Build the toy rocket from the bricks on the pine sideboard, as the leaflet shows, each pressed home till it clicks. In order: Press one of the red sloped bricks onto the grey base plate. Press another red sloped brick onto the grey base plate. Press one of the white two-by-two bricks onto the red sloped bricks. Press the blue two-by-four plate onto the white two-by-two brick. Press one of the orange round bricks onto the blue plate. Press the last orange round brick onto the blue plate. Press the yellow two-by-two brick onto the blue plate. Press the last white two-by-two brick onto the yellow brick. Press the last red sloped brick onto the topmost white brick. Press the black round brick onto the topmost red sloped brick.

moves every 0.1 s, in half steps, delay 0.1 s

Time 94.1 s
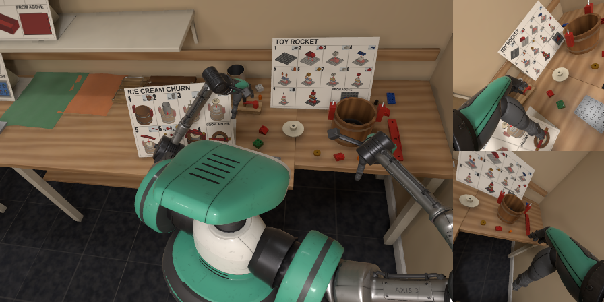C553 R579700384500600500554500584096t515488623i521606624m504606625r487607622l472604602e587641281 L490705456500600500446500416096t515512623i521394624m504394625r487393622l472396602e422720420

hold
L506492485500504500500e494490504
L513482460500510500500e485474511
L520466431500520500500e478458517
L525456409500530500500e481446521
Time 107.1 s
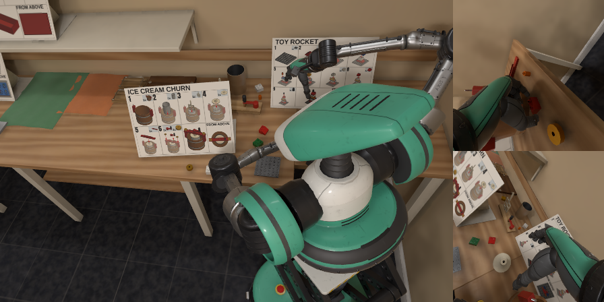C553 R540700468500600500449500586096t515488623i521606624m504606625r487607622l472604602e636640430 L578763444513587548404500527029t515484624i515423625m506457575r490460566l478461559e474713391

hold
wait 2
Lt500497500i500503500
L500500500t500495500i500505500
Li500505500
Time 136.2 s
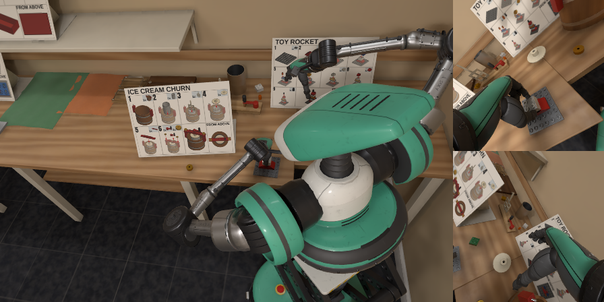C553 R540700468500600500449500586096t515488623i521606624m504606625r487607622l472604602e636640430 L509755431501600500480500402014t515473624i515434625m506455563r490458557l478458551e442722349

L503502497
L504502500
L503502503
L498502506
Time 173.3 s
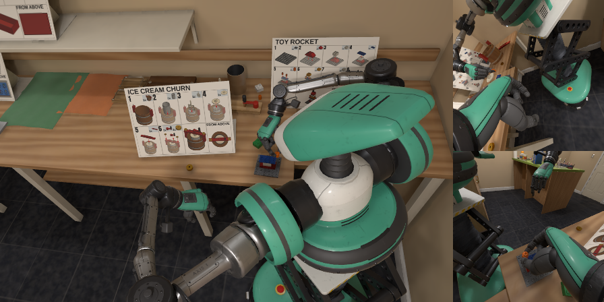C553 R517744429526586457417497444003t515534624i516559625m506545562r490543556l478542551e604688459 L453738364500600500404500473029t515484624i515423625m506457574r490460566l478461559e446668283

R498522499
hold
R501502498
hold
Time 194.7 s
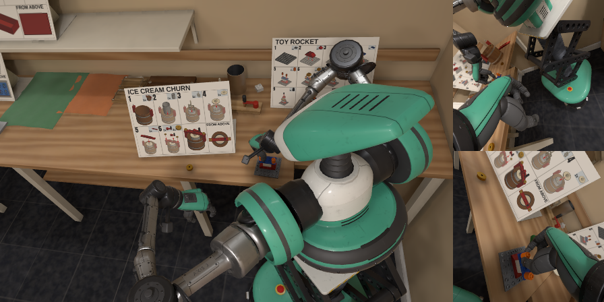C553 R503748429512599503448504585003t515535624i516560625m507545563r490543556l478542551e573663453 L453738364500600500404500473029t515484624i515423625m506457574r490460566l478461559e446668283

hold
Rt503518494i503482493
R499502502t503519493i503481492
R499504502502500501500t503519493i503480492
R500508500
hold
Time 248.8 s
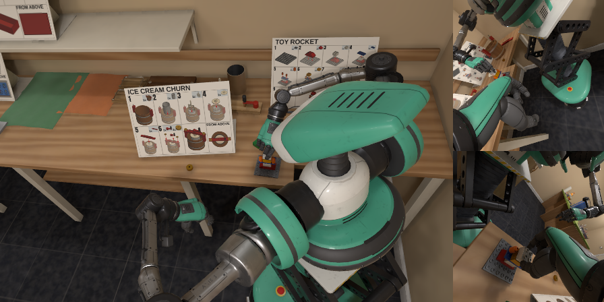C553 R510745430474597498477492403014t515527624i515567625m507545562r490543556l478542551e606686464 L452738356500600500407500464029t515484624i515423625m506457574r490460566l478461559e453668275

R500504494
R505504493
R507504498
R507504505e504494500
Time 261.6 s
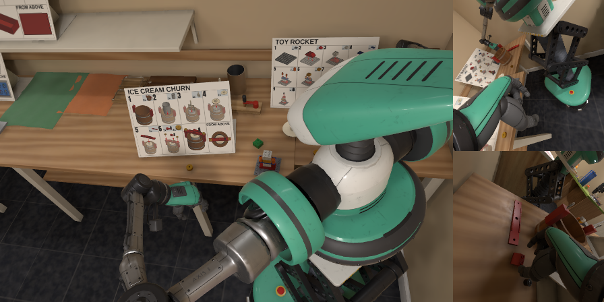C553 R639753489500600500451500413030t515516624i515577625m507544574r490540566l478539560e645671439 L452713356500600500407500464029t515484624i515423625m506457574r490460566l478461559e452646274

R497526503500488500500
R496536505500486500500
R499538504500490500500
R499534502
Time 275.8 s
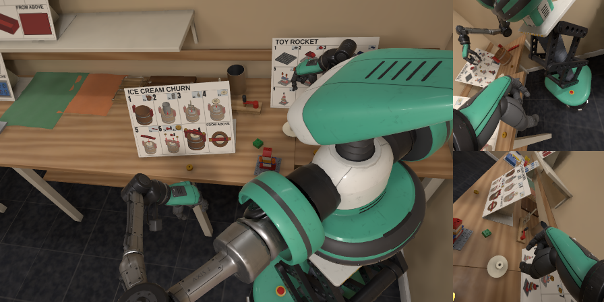C553 R547708475490599505413489549018t515524624i515569625m507544574r490540566l479539560e625714421 L452713356500600500407500464029t515484624i515423625m506457574r490460566l478461559e452646274

R611502541509530521500e519526419
R612500533508532518500
R615502523506532511500
R619508514502532505500
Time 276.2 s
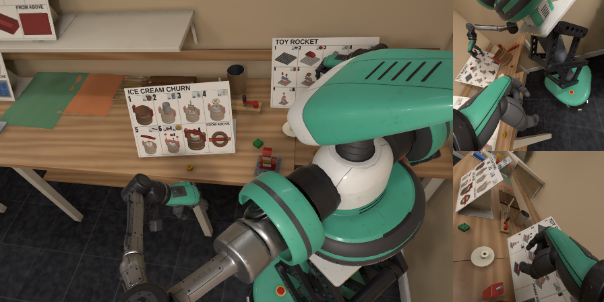C553 R569709484477597513428475565018t515524624i515569625m507544574r490540566l479539559e630719405 L452713356500600500407500464029t515484624i515423625m506457574r490460566l478461559e452646274

R617516507496534499500
R614520504493536497500
R615524502490536494500
R615530502488536493500
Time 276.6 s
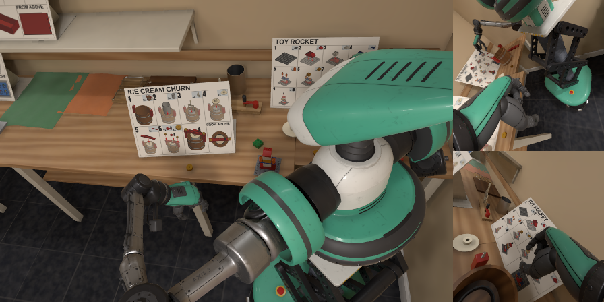C553 R593711486479596517446474580018t515524624i515569625m507544574r490540566l479539559e632721394 L452713356500600500407500464029t515484624i515423625m506457574r490460566l478461559e452646274

R613536503484536492500
R608542503482536491500
R604548508481534493500
R599556517482532495500
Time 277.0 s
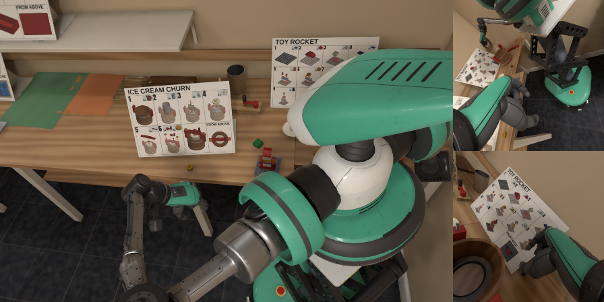C553 R617718486487599512467485593018t515524624i515569625m507544574r490540566l479539559e634720389 L452713356500600500407500464029t515484624i515423625m506457574r490460566l478461559e452646274

R588568528482528497500
R573580539484522498500
R546588552487510499500
R519588561493502502500
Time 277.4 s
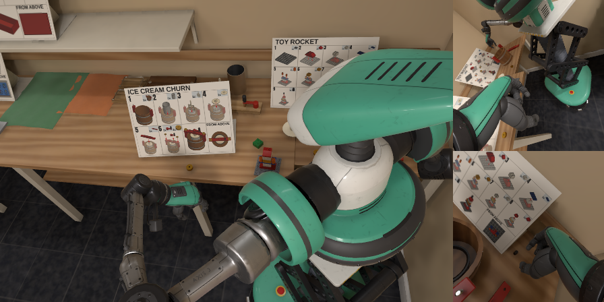C553 R635731491490600501486497599018t515524624i515569625m507544574r490540566l479539559e636718391 L452713356500600500407500464029t515484624i515423625m506457574r490460566l478461559e452646274

R494578560499494504500
R480564552501490503500
R479548533
R485536516502496501500
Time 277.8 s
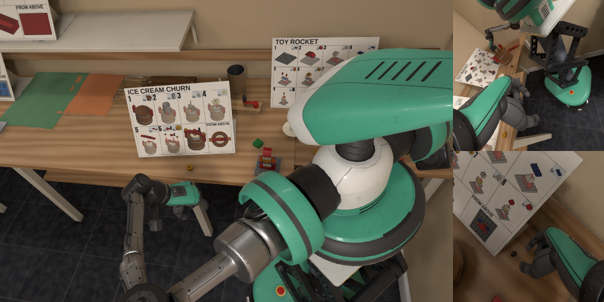C553 R636747502488599497483501599018t515524624i515569625m507544574r490540566l479539559e635717400 L452713356500600500407500464029t515484624i515423625m506457574r490460566l478461559e452646274

R490522503
R496508500
R497500501
hold
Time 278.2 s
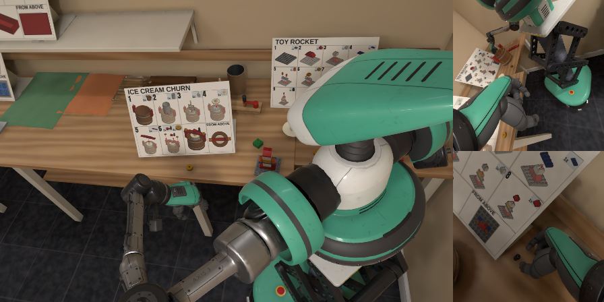C553 R634752504488599497482500598018t515524624i515569625m507544574r490540566l479539559e634718401 L452713356500600500407500464029t515484624i515423625m506457574r490460566l478461559e452646274

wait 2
R495514502
R489530506502500501500
R488540504
R493540502
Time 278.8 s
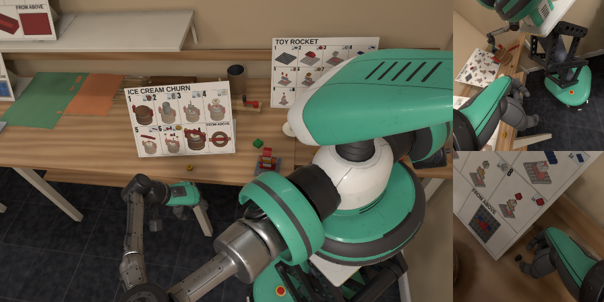C553 R633755505487599498482500598018t515524624i515569625m507544574r490540566l479539559e633719401 L452713356500600500407500464029t515484624i515423625m506457574r490460566l478461559e452646274

R496534500
R496524499
R496512499
R499506497
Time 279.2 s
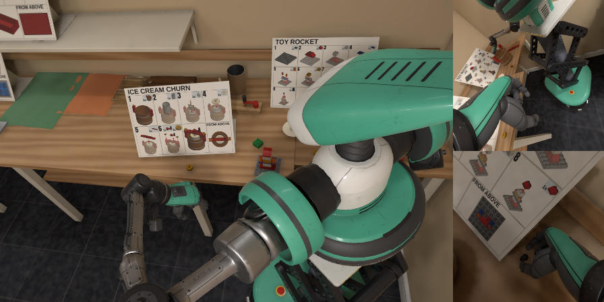C553 R632762505487599498482499598018t515524624i515569625m507544574r490540566l479539559e631720401 L452713356500600500407500464029t515484624i515423625m506457574r490460566l478461559e452646274

hold
hold
hold
R503498497t500505500i500495500
R504498495
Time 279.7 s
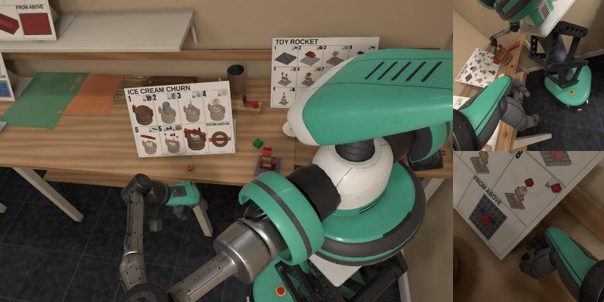C553 R632763505487599498482499598018t515524624i515569625m507544574r490540566l479539559e631720400 L452713356500600500407500464029t515484624i515423625m506457574r490460566l478461559e452646274

Rt500505500i500495500
Rt500504500i500495500
Rt500504500i500495500
Rt500504500i501494500
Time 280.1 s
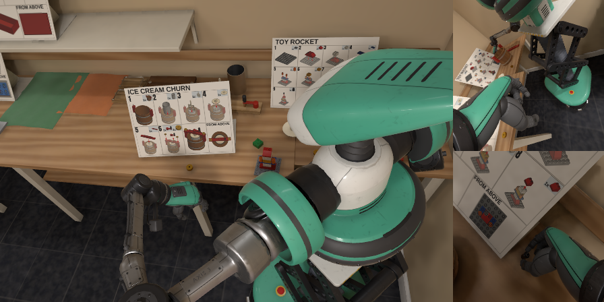C553 R632763504487599498482499598009t515530624i515563626m507544574r490540566l479539559e631720400 L452713356500600500407500464029t515484624i515423625m506457574r490460566l478461559e452646274

Rt500504500i501494500
Rt500502499i500497499
Rt500507498i501493497m500500499r500500499l500500499
R500498500t501512496i502489495m500500497r500500497l500500497
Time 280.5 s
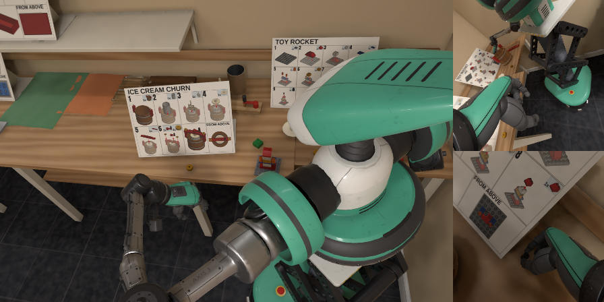C553 R632763504487599498482499598005t515532625i516559626m507544574r490540566l479539559e631720400 L452713356500600500407500464029t515484624i515423625m506457574r490460566l478461559e452646274

R502492501t501513496i502488496l501500497
R502482501t501513496m500500497r500500497
R500476500m500500497r500500497l501501498
R500474500m500500497l500500498
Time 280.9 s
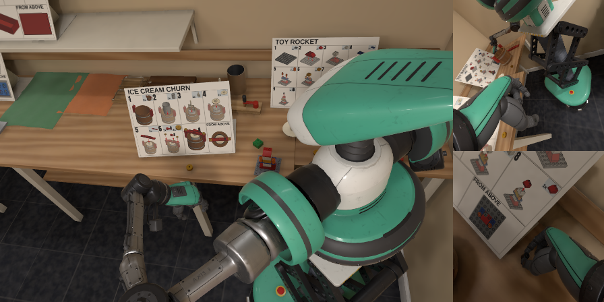C553 R633761505487599498482499598003t515533624i516559625m507544571r490540563l479539556e632720400 L452713356500600500407500464029t515484624i515423625m506457574r490460566l478461559e452646274

R500478500m500500497r500500497l500500498
R500482500m500500497r500500497l500500498
hold
Rt502512496m500500497r500501498l500501498
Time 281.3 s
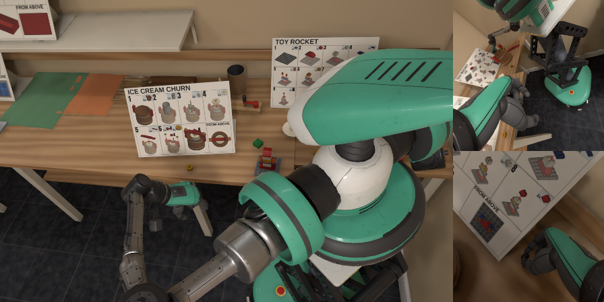C553 R632757505487599498482499598004t515533624i516559625m507544567r491540559l479539554e633719400 L452713356500600500407500464029t515484624i515423625m506457574r490460566l478461559e452646274

hold
hold
R508472490501492503500m500501498r499501499l500501499
R510444480504484506500e512494492
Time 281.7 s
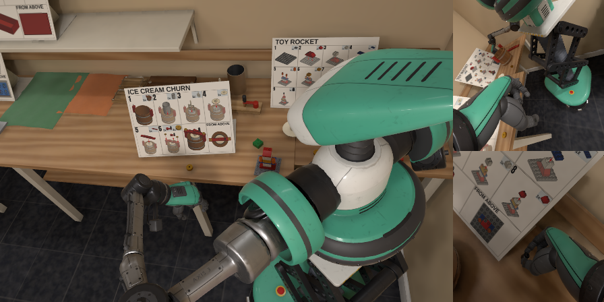C553 R632756504487599498482499598003t516533624i516559625m507544564r491541558l479540552e633719400 L452713356500600500407500464029t515484624i515423625m506457574r490460566l478461559e452646274

R497416469507476509500
R476406463507468509500r500501499
R447404466507466505500
R423412472506466502500
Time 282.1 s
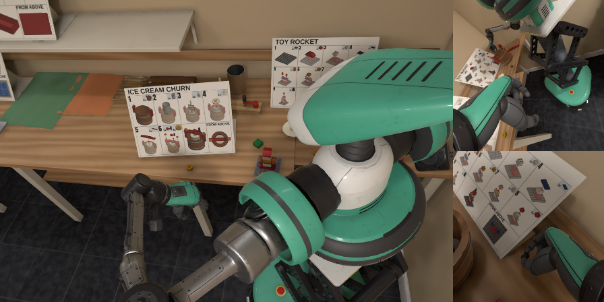C553 R631742499483599500467494594004t516533624i516559625m507545563r490541557l478541551e636718398 L452713356500600500407500464029t515484624i515423625m506457574r490460566l478461559e452646274

R404426478504470500500
R396436481503472497500
R391446483503472497500
R388454484503472497500
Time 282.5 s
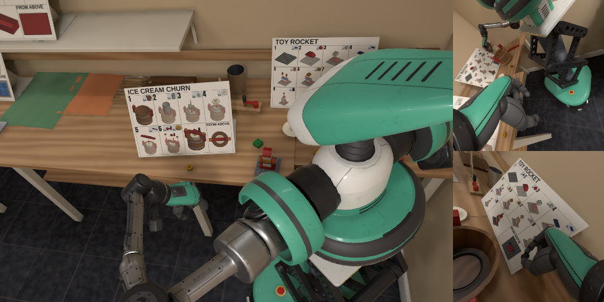C553 R614726494484599501448491585004t516533624i516559625m507545563r490542556l478541551e637716399 L452713356500600500407500464029t515484624i515423625m506457574r490460566l478461559e452646274

R387460482503474497500
R386462477501472498500
R388464469500468500500
R392470458500464500500
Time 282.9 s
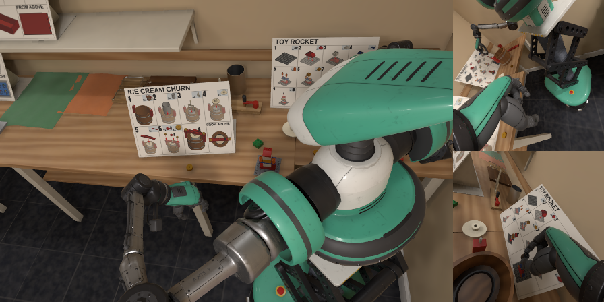C553 R591718490487599500432491573004t516533624i516559625m507545563r490542556l478541551e636715406 L452713356500600500407500464029t515484624i515423625m506457574r490460566l478461559e452646274

R403476447497462501500
R412480440496460505500
R421486433493460506500
R427494429493458506500
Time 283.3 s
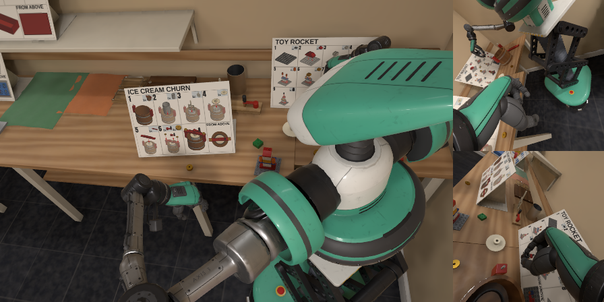C553 R571712480487599495415492553004t516533624i516559625m507545563r490542556l478541551e635713413 L452713356500600500407500464029t515484624i515423625m506457574r490460566l478461559e452646274

R433500425494458504500e481506510
R434506423495458502500e479508509
R428512420497460501500
R423520421500460500500
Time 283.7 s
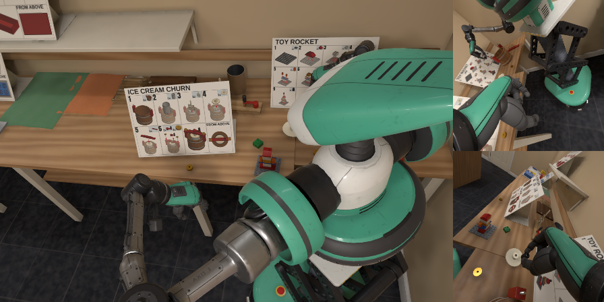C553 R556712465488598488404491526004t516533624i516559625m507545563r490542556l478541551e632714415 L452713356500600500407500464029t515484624i515423625m506457574r490460566l478461559e452646274

R421524426502458501500
R421526437502458501500
R422526446503460499500e452506531
R422528452503460499500e443508531
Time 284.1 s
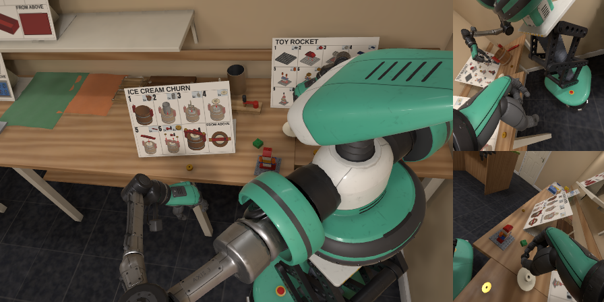C553 R541717450493599486400492497004t516533624i516559625m507545563r490542556l478541551e627715419 L452713356500600500407500464029t515484624i515423625m506457574r490460566l478461559e452646274

R424528458503458499500e436506531
R428528464503458499500e435502530
R433526468501460496500e432502527
R435526468501460496500
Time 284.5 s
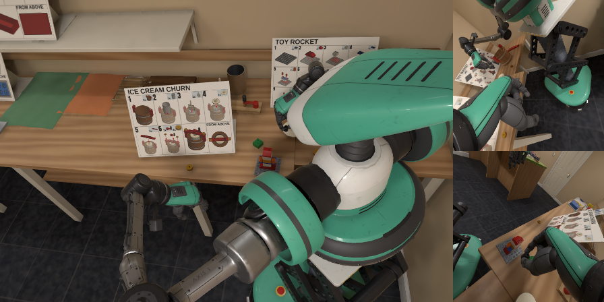C553 R526723441499599486405495468004t516533624i516559625m507545563r490542556l478541551e614716426 L452713356500600500407500464029t515484624i515423625m506457574r490460566l478461559e452646274

R437524469501460496500
R441522470501462498500
R449518476501466498500
R460516482501472498500
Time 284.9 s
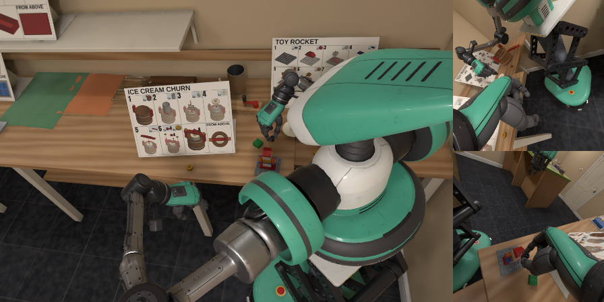C553 R513728434506599488418498443004t516533624i516559625m507545563r490542556l478541551e599715431 L452713356500600500407500464029t515484624i515423625m506457574r490460566l478461559e452646274

R476520489503482499500
R491528495
R501522498
hold
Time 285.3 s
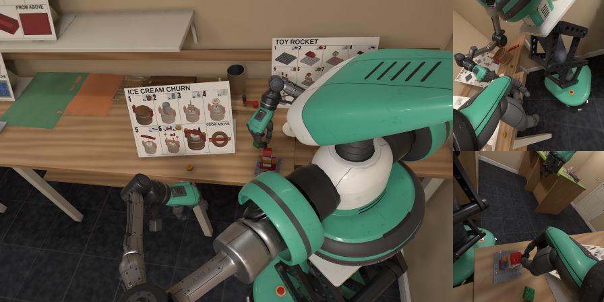C553 R508732432509599490427500432004t516533624i516559625m507545563r490542556l478541551e592714432 L451713356500600500407500464029t515484624i515423625m506457574r490460566l478461559e452646274

hold
hold
hold
R501500503497500501500t502517495i503482493r500501500
R500502504t502518494i503481492l500501500
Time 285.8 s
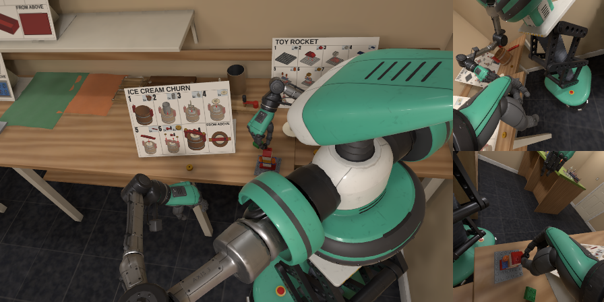C553 R508734432509599490426499432004t516533624i516559625m507545563r490542556l478541551e593715431 L452713356500600500407500464029t515484624i515423625m506457574r490460566l478461559e452646274

R502506505t502519494i503480492
R502506501
R504504500
hold
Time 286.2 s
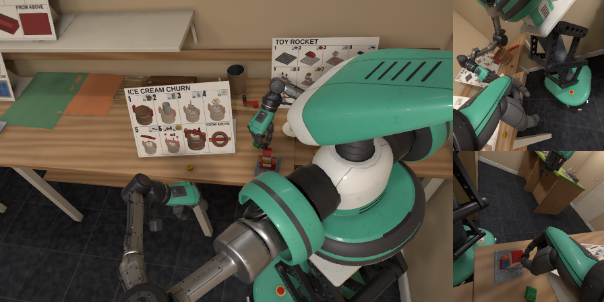C553 R508735432508599489426498432003t516534624i516558625m507545563r490543556l478542551e593715431 L452713356500600500407500464029t515484624i515423625m506457574r490460566l478461559e452646274

R501500503
R499500504
R496500500
R495500496
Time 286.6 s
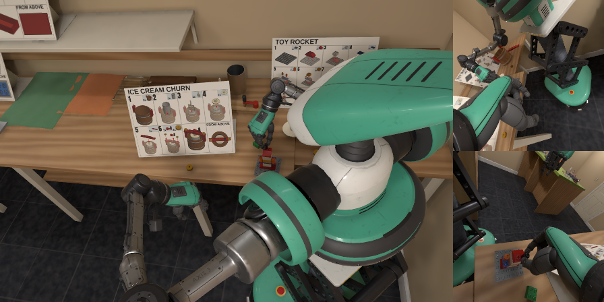C553 R508735433508599489426498432003t516534624i516558625m507545563r490543556l478542551e594715431 L452713356500600500407500464029t515484624i515423625m506457574r490460566l478461559e452646274

R498500495
R504500495
R507500498
R506500502
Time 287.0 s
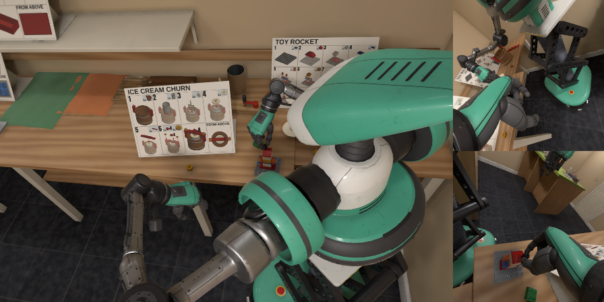C553 R508735432508599489426498432003t516534624i516558625m507545563r490543556l478542551e594715431 L452713356500600500407500464029t515484624i515423625m506457574r490460566l478461559e452646274

R502502507
R498502506
R497502501
R497504497
